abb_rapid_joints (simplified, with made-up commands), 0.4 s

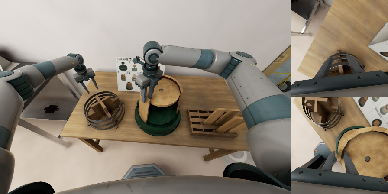R joints 80 26 -80 115 87 -94 52, 499 -42 305, -6 8 -99, 59 -80 -10, 36. L joints 78 34 -97 54 -88 75 53, 742 366 144, -4 -3 -100, 55 -84 0, 60. Torso joints 787. Base. Head -5 52. Camera 133 -5 785, 61 -5 -79, -8 -100 0
T_ROB_R: MoveAbsJ [79.8,25.6,-80.1,115.0,87.2,-94.2,52.4], v10, fine, tool0;
T_ROB_R: g_MoveTo 36.3;
T_ROB_L: MoveAbsJ [78.1,34.2,-96.6,53.9,-87.8,74.9,52.8], v10, fine, tool0;
T_ROB_L: g_MoveTo 60.2;
Set_torso [787.2];
Set_base [0.0,0.0,0.0];
Set_head [-4.6,51.6];

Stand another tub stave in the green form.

T_ROB_R: MoveAbsJ [82.2,28.0,-78.0,117.2,90.6,-96.1,51.1], v80, fine, tool0;
T_ROB_L: MoveAbsJ [78.1,34.3,-96.6,54.0,-87.8,74.9,52.9], v10, fine, tool0;
Set_base [0.1,0.1,0.0];
